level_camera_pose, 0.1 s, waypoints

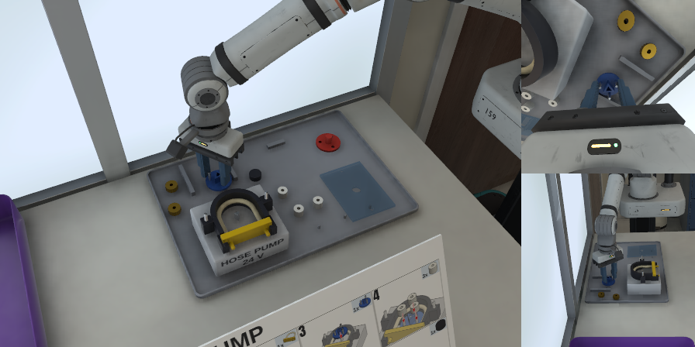R -98 757 663, 0 100 0, -87 0 49, 34. Camera 794, -1 75 66, 100 1 0
R476689416500600500413500549034

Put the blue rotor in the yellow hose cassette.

R476678414500600500421500561025
